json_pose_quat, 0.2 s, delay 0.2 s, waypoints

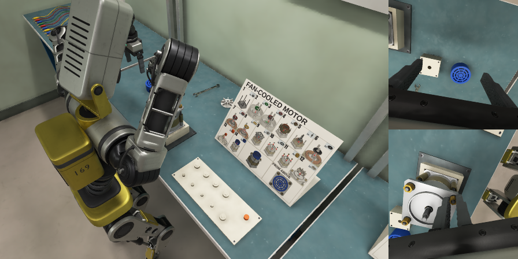R 297 31 178, 0 1 -100, -86 -51 -1, 12. L 352 334 226, 0 -1 -100, 0 100 -1, 110. Base. Camera -79 -614 863, 43 53 -73, 77 -64 0
{"right": {"position": [0.297, 0.031, 0.178], "rotation": [0.004, -0.869, 0.496, 0.000], "gripper": 0.012}, "left": {"position": [0.352, 0.334, 0.226], "rotation": [0.001, 0.001, 1.000, -0.003], "gripper": 0.110}, "base": [0.000, 0.000, 0.000]}

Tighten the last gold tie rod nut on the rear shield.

{"right": {"position": [0.297, 0.031, 0.179], "rotation": [0.003, -0.859, 0.511, 0.000], "gripper": 0.026}, "left": {"rotation": [0.001, 0.000, 1.000, -0.001]}}
